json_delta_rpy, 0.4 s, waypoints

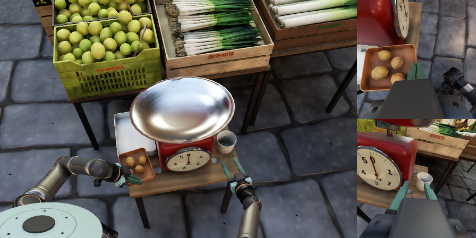R 662 -206 724, 61 71 -34, 77 -63 8, 41. L 390 55 721, 42 -34 -84, -57 -82 5, 2. Camera 42 -389 1983, 45 32 -83, 56 -83 -1

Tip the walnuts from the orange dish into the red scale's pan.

{"right": {"position": {"x": -0.2, "y": 0.0, "z": 0.3}, "rotation": {"roll": -0.1, "pitch": 0.0, "yaw": 0.0}}, "left": {"position": {"x": -2.4, "y": -6.7, "z": 101.1}, "rotation": {"roll": 2.0, "pitch": 1.6, "yaw": 11.9}, "grip": 0.00}}
